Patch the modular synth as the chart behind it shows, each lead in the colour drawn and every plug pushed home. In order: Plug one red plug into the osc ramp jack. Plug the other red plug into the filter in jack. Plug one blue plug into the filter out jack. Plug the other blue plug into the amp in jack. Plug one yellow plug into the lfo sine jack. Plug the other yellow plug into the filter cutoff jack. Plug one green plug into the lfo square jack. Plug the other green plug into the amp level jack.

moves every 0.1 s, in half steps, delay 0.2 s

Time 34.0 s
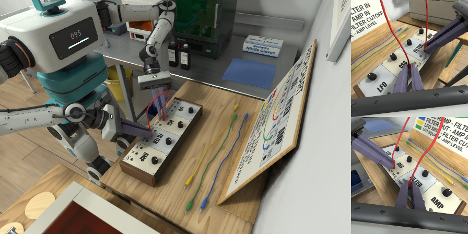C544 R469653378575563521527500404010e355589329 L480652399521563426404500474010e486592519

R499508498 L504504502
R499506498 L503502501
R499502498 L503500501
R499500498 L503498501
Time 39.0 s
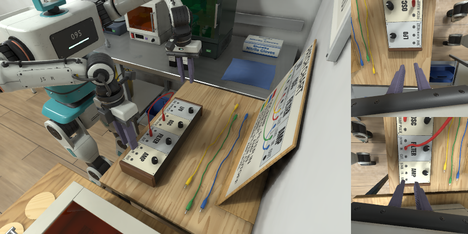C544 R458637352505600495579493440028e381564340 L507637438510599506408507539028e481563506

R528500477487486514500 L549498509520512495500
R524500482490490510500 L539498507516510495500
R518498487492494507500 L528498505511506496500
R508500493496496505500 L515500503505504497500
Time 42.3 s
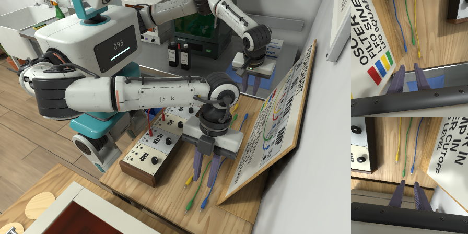C544 R511637319490598482588500452028e443565325 L567638416519594529416501554026e525566466

L498530497516508488500
L498530497515508489500
L501532497515508489500
L502532496516508488500
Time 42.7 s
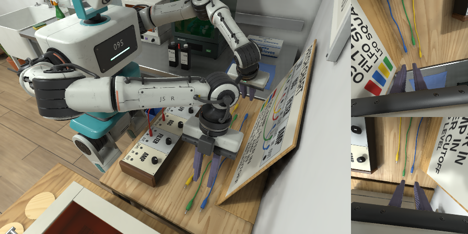C544 R511637319490598482588500452028e443565325 L567644415528588538419501558019e524569459

L502532499516506488500
L500532500512506489500
L501532502509506492500e492514479
L503536498
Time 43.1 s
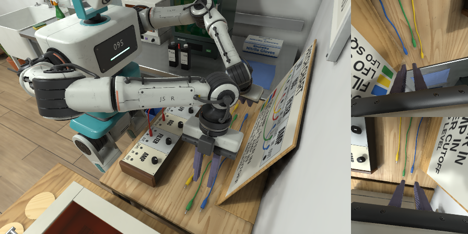C544 R511637319490598482588500452028e443565325 L567651415537581546422500562019e522573452

L507540496502500499500
L509540495
L510534494
L508526493e500528496
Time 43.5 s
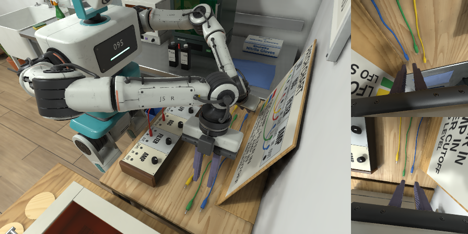C544 R511637319490598482588500452028e443565325 L568660415541577549423500564019e521578448

L506518494
L503510498
hold
hold
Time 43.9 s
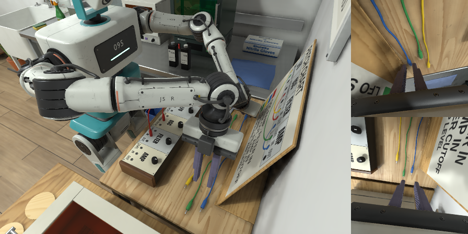C544 R511637319490598482588500452028e443565325 L569665413541577549423500564019e521584447

hold
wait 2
L498498501
hold
hold
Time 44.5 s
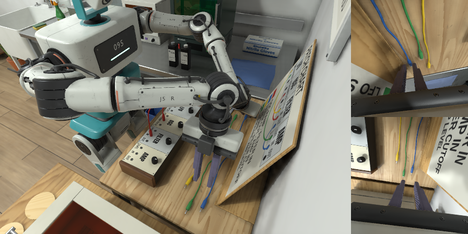C544 R511637319490598482588500452028e443565325 L569665413541577549423500564019e521584447

hold
L498502501
L499506503
L499510503
L499514503
L501514502
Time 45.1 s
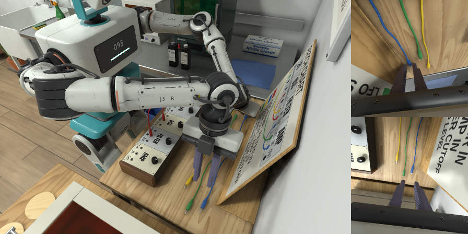C544 R511637319490598482588500452028e443565325 L569666414541577549423500564019e521584447

L500512500
L497508499
L498506501
hold
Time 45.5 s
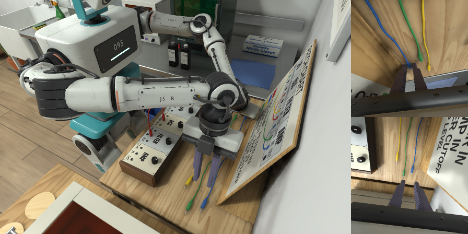C544 R511637319490598482588500452028e443565325 L569668414541577549423500564019e521586447

hold
L500504500
L500504500500500500481
hold
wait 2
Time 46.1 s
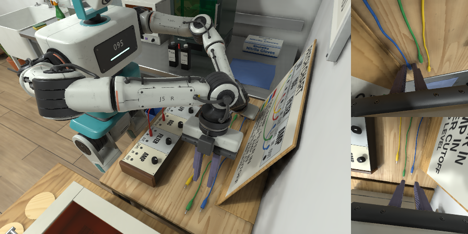C544 R511637319490598482588500452028e443565325 L569669414541577549423500564019e521586447

hold
hold
hold
hold
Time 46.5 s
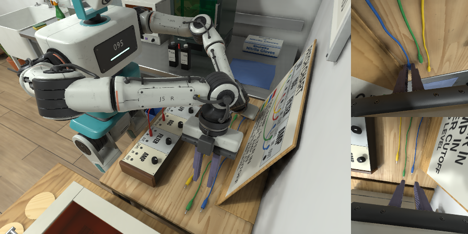C544 R511637319490598482588500452028e443565325 L569669414541577549423500564010e521586447

R500502500498500501503 L496490498
R500504500497498502500 L493474495
R500508500495498503500 L493462495496500500500
R499510498495498503500 L491462496492498502500
R500510500494498501495 L490468494487494505500
R500508500492498502500 L486478492479490508500
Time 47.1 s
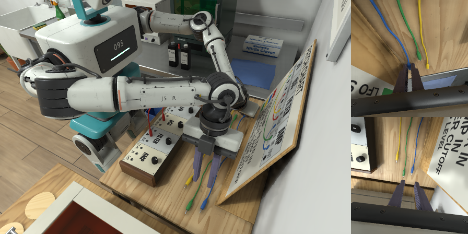C544 R511638319489597480588500453031e444565326 L567664413541578548424501564010e521583448

R502508499493498504500 L486482492477488509500
R503508501493498504500 L490482490475490510500
R502510499495498503500 L487484489475490510500
R499510498495498503500 L485484490474490508500
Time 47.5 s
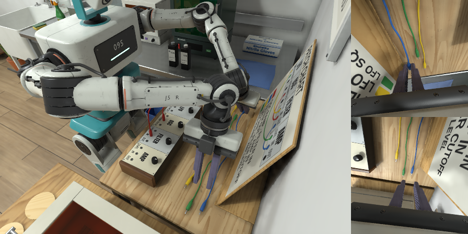C544 R511640319487596475589500454026e446566327 L565658412535585539420506559010e524578455

R499510498492498502500 L485484490476490507500
R500510500492498502500 L487486489477490509500
R502510499495498503500 L487488489475490510500
R500510500495498503500 L487488489475490510500
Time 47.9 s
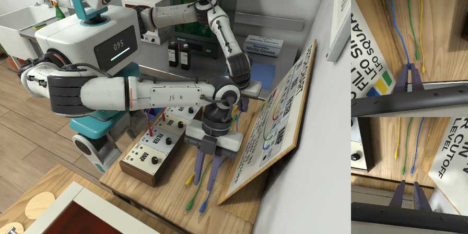C544 R511642319486594470590499455026e447567329 L562655409528593524415512551010e527574464

R501508502493498504500 L487486489477490509500
R501508502493498504500 L486486487476490507500e505492541
R502508499492498502500 L487488489474490508500
R501508497492498502500 L488488491475490510500
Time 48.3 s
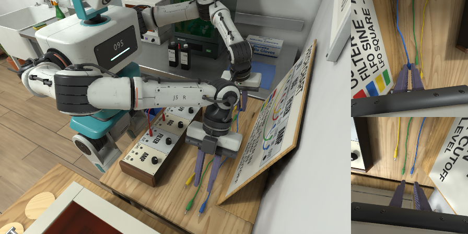C544 R511644319484592465590499457026e450568330 L559652407520598509411515542010e529574473

R500508500495498503500 L490488490475490510500
R500508500495498503500 L492490491475490510500
R500508500493498504500 L492490491474490508500
R498508501493498504500 L490490490476490507500
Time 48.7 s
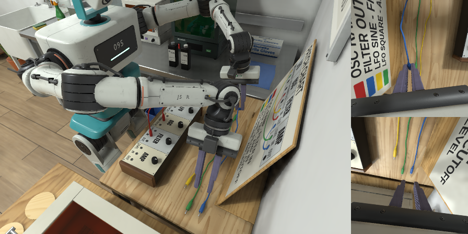C544 R512646319483590460591499458026e451568332 L557650405515599494407516533010e530574483

R498508501494498501500 L490490490476490507500
R500510500494498501500 L490490490475492510500
R500510500493498504500 L491490492475492510500
R500508500493498504500 L491492492475490510500e496508541
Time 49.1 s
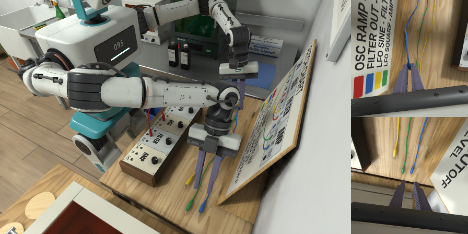C544 R511647319481588456591499459026e453569334 L555647403511597477404517523010e530576493

R502506499492498502500 L490490490474490508500
R502508499494498501500 L492490491474490508500
R501510502495498503500 L493492492476490507500
R501510502493498504500 L493492492477490509500
